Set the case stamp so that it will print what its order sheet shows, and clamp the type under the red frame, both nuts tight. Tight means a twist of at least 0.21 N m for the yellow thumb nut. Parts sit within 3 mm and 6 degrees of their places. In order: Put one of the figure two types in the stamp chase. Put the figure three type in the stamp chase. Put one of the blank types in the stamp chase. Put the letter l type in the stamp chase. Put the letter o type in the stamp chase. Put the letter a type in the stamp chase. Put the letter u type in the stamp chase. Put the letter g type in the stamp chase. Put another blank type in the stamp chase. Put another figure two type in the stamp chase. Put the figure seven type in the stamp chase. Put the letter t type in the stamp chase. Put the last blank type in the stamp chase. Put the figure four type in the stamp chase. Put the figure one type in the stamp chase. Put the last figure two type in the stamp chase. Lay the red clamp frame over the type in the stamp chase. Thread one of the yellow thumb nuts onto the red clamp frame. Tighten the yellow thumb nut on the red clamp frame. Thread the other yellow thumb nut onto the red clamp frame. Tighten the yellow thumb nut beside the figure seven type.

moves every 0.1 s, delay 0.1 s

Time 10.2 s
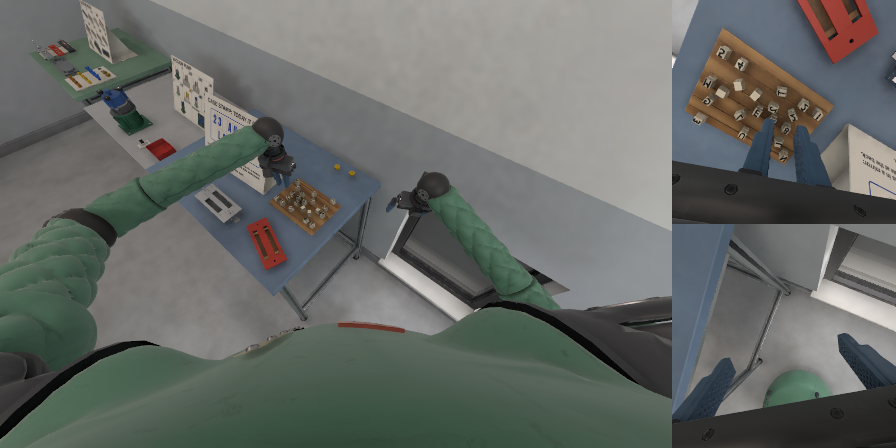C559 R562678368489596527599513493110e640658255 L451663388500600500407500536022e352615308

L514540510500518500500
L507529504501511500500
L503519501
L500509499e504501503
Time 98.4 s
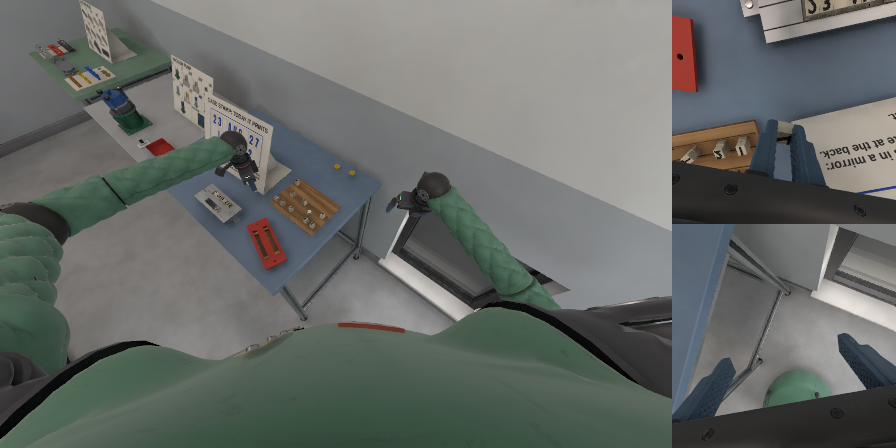C559 R562678368489596527599514493110e641658255 L410682402500600500464500593015e339602302

L436498508501545500500e484476492
L437499507500545500500e487481493
L437498507500545500500e490486493
L442502506500540500500e494493495
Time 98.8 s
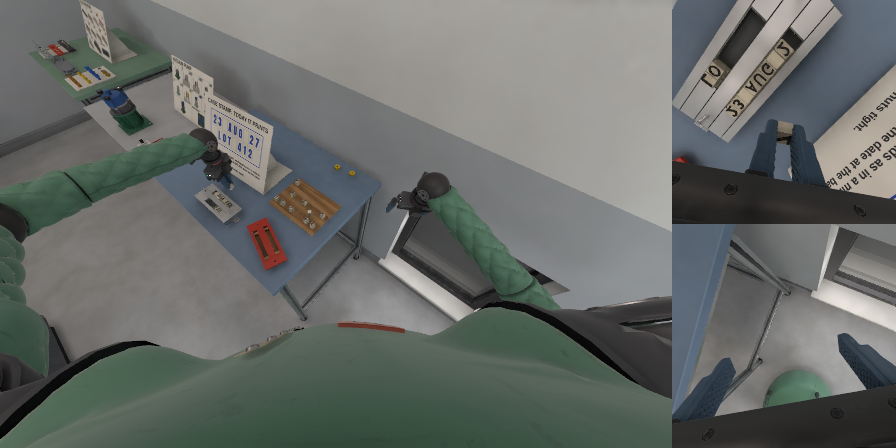C559 R562678368489596527599513493110e641658255 L383683406500600500528500596015e331592297

L448507506501533500500e498498498
L460514504501523501500e502503502
L477516502500511501500
L491513501
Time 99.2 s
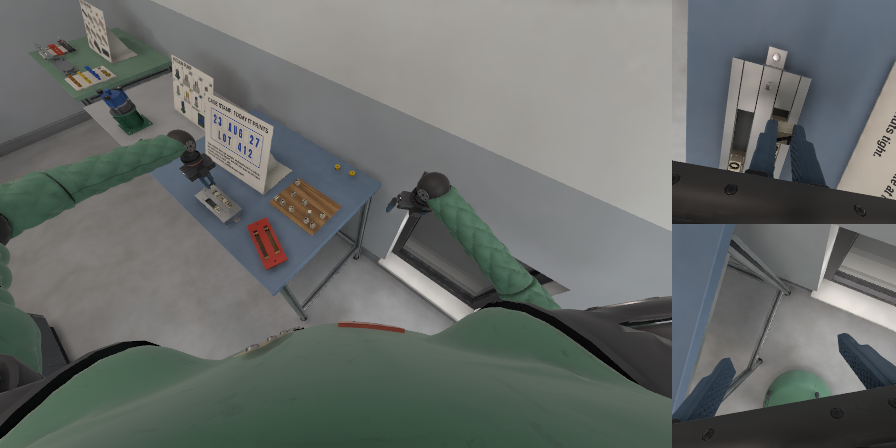C559 R562678368489596527599513493110e641658255 L364687408500600500564500577015e328589293

hold
L500500499
hold
hold
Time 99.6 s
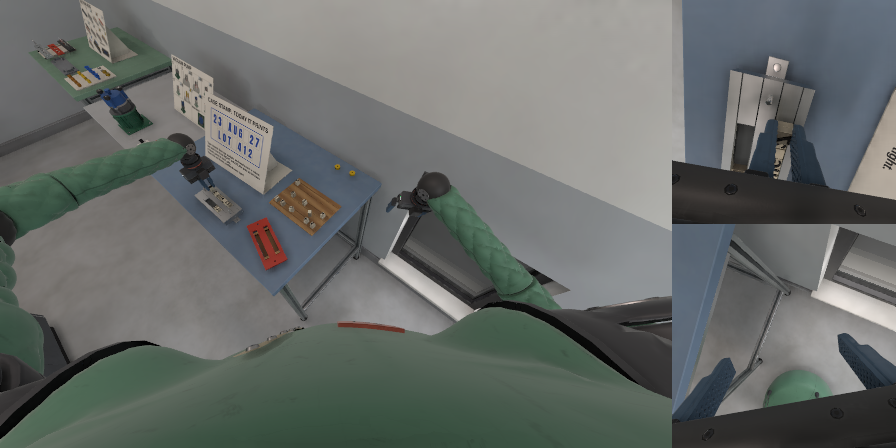C559 R562678368489596527599513493110e641658255 L362690408500600500564500577015e329591294

hold
hold
L503497500
hold
L502497499501501500500
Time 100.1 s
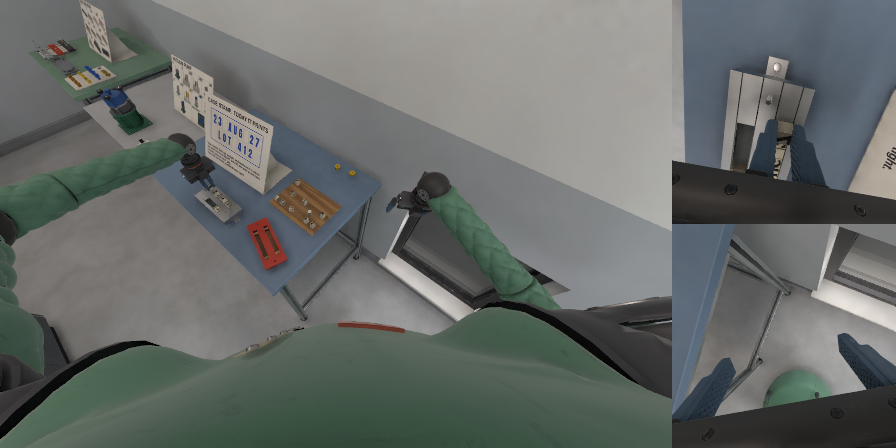C559 R562678368489596527599513493110e641658255 L363690409500600500564500577015e329591294

hold
L501498499500500500500
L501499499
L503501497
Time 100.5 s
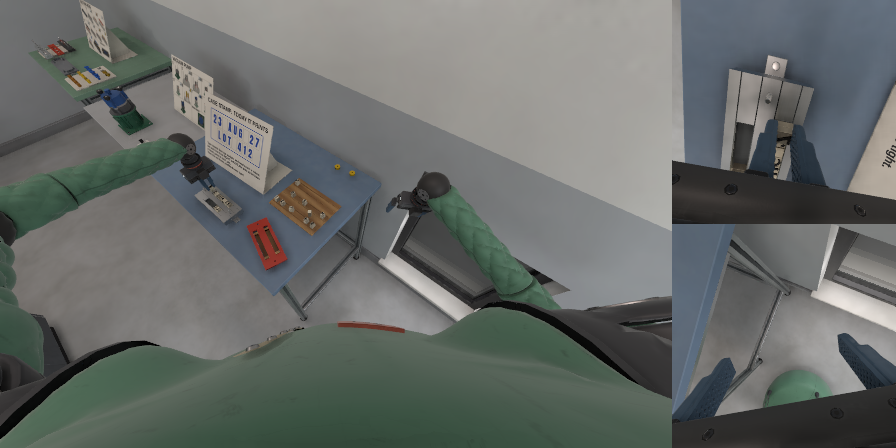C559 R562678368489596527599513493110e641658255 L363690409500600500565500576015e329591294

L504504495
L504505496
L502505498
L502505499
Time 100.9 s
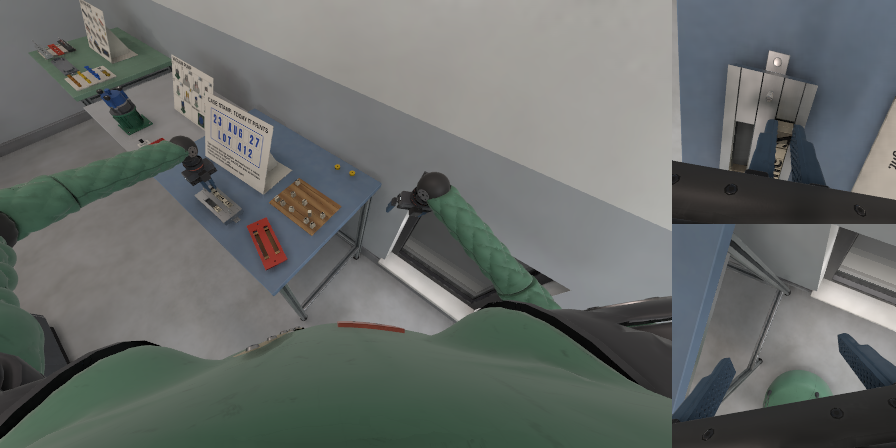C559 R562678368489596527599513493110e641658255 L364692407500600500565500576015e329591293

L502505499
L501505499
L501503499
L501501499
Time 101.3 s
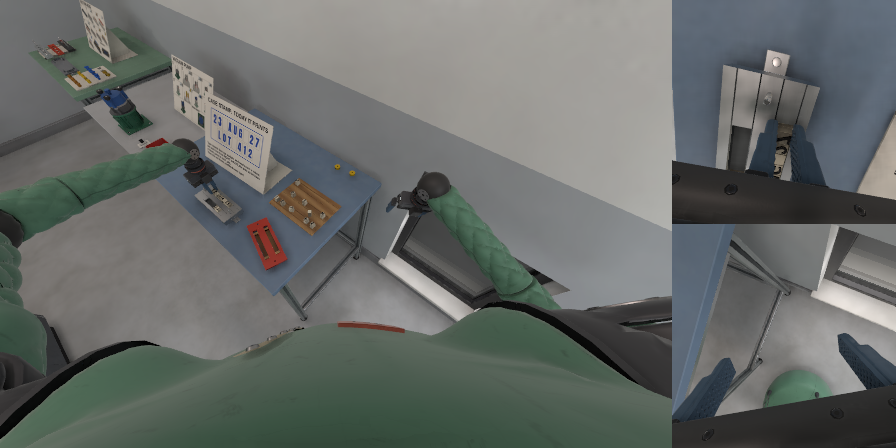C559 R562678368489596527599513493110e641658255 L364695408500600500565500576015e330593294

hold
hold
L501499499500501500514
L501499499500501500507
L501498499500500500500
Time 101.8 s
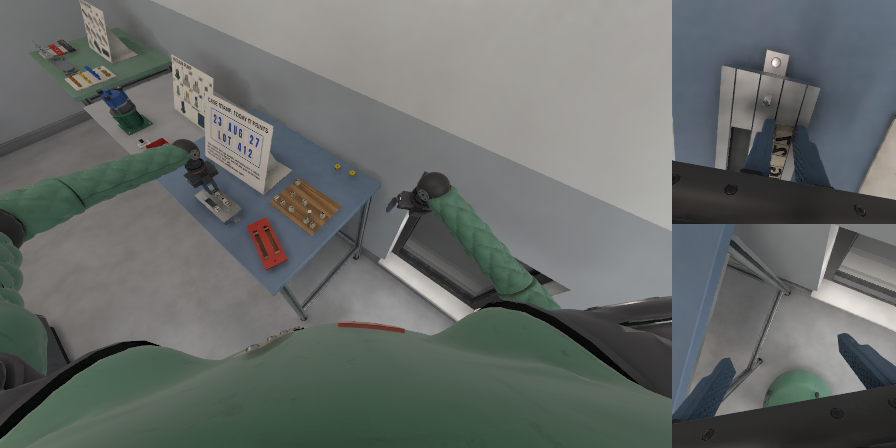C559 R562678368489596527599513493110e641658255 L364695408500600500565500576029e330593294

hold
hold
L501498499
L501494499
L502486499
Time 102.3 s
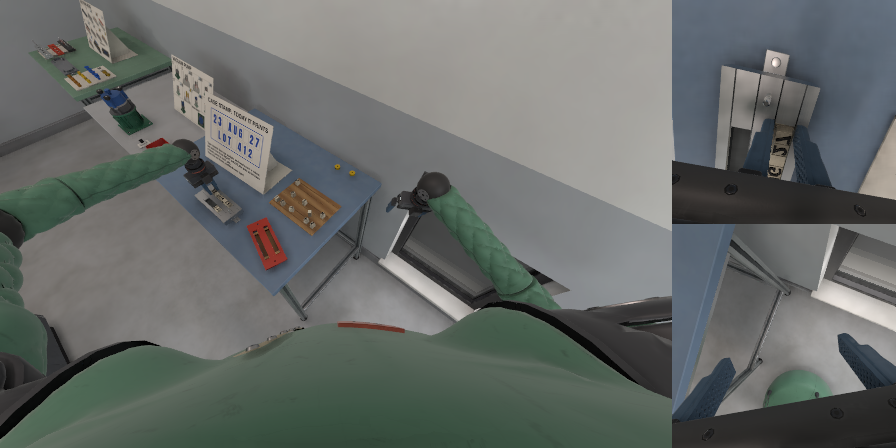C559 R562678368489596527599513493110e641658255 L364695408500600500565500576022e330593294

L508479497500502500500
L520476494500504500500
L537479490500510500500
L553485487500518500500e507498512
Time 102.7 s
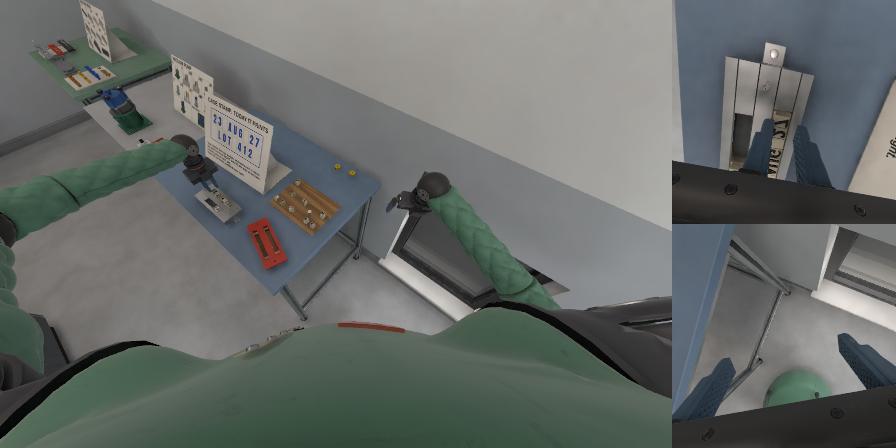C559 R562678368489596527599513493110e641658255 L367689407500600500567500574022e328591293

L563493485500524500500e511501516
L565497484500526500500e514506518
L568499482500526500500e516508520
L567499483500526500500
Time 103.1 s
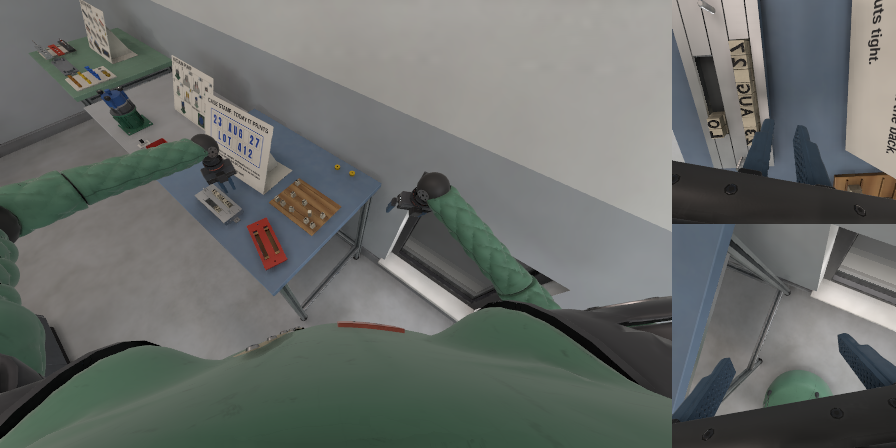C559 R562678368489596527599513493110e641658255 L391686401500600500586500551022e330590297

L566498483500526500500
L566498483500526500500
L566498482500526500500
L566499483500526500500e527506529
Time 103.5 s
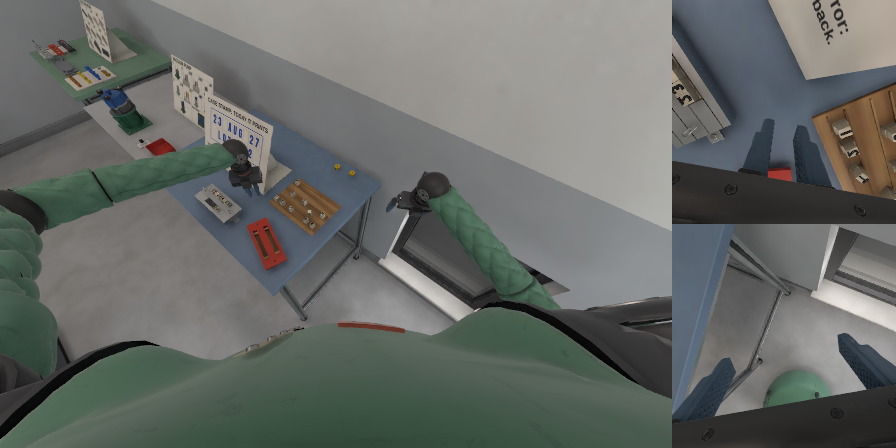C559 R562678368489596527599513493110e641658255 L418685394500600501599500516022e337593304

L564500484499524500500
L558502485499522500500
L546506487500517499500
L530509491500509499500
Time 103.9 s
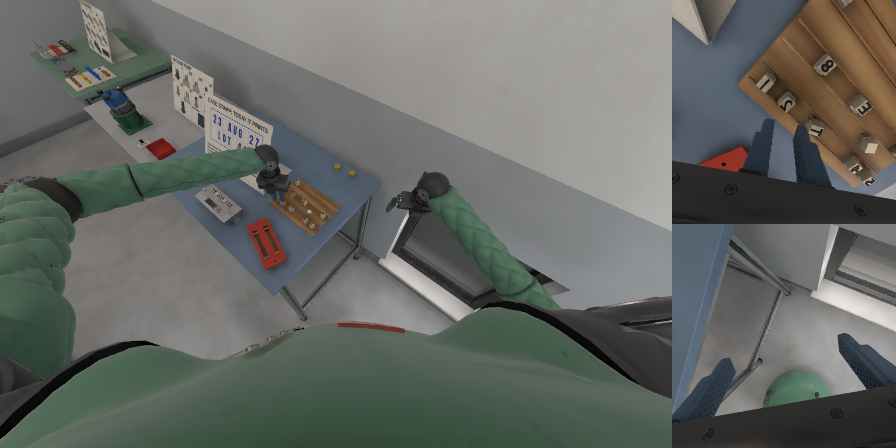C559 R562678368489596527599513493110e640658255 L443686388499600500598501481022e347596315

L515508495
hold
hold
hold
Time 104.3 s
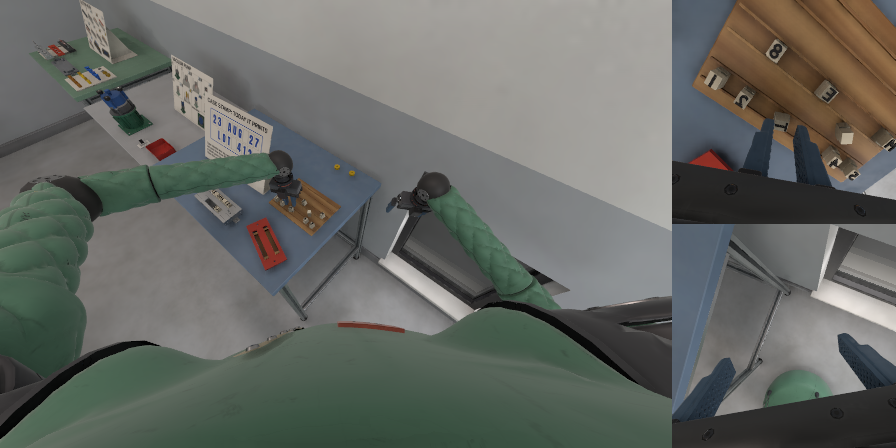C559 R562678368489596527599514493110e640658255 L452689386500600500596500473022e351599318

hold
hold
L498499498
hold
hold
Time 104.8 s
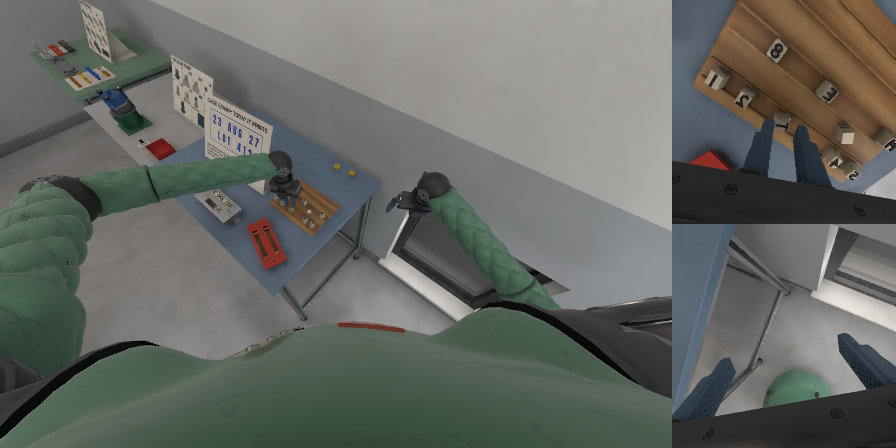C559 R562678368489596527599514493110e640658255 L452689386500600500596500473022e351599318

L499499499
hold
L499500499
L499505499
L498511499500499500500
L498513499
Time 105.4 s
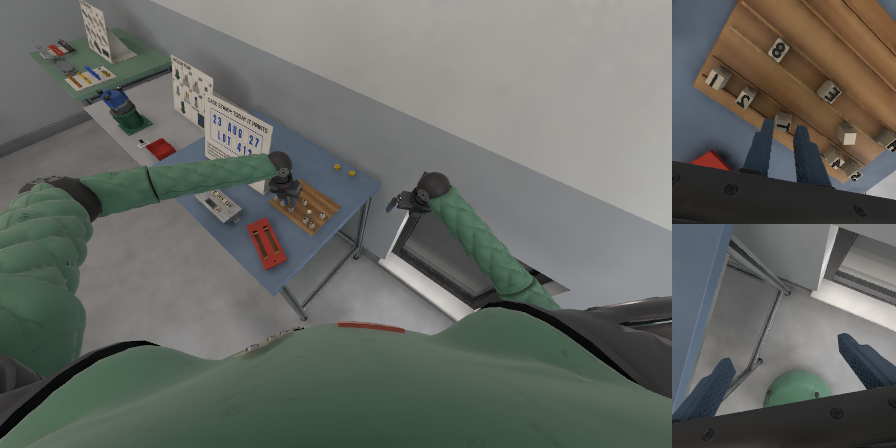C559 R562678368489596527599514493110e640658255 L451690386500600500596500473022e351599317

L499512499
L500509499
L500505498501500500488
hold
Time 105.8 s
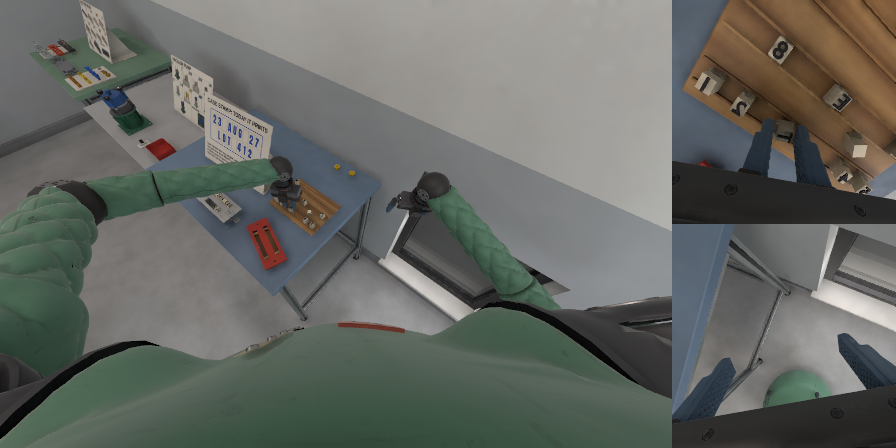C559 R562678368489596527599514493110e640658255 L451696386500600500597500474022e352602317

hold
hold
L499498499
L499491499500500500494
L498482499
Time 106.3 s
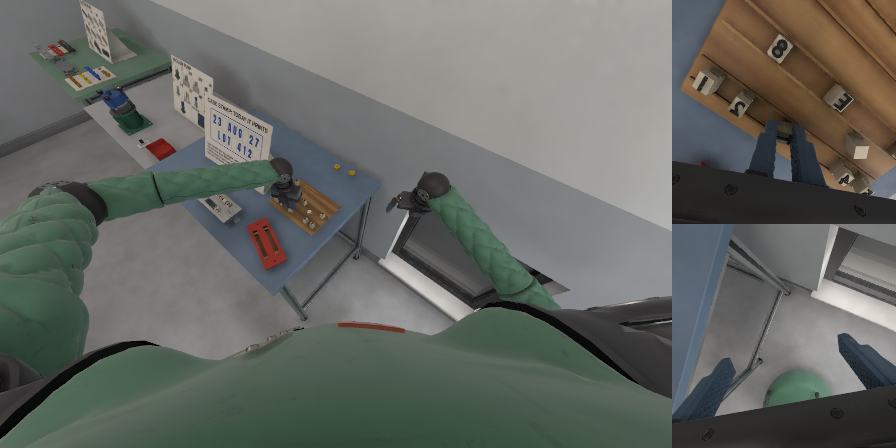C559 R562678368489596527599514493110e640658255 L451696386500600500597500474015e352602317

L493473500500499500500
L484469499500497500500
L466473500500489500500
L449482501500481500500e473485479
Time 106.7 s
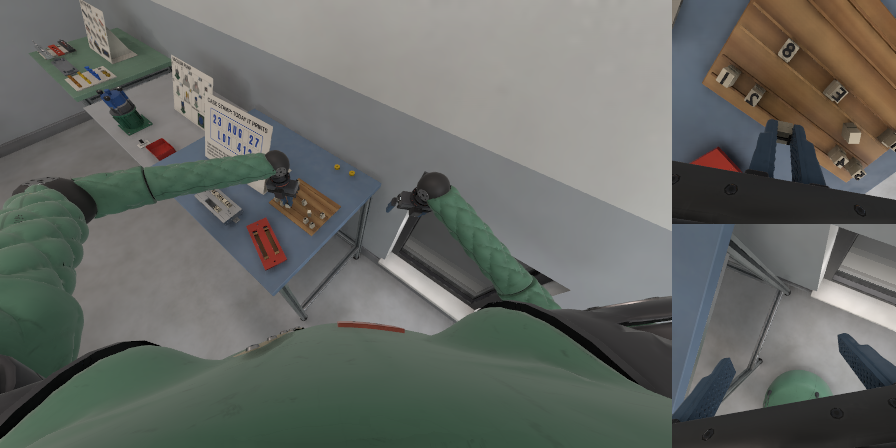C559 R562678368489596527599514493110e640658255 L448687386500600501597500476015e348597315

L438493500499476500500
L433497501500473500500
L432499501500472500500
L432499501500471500500
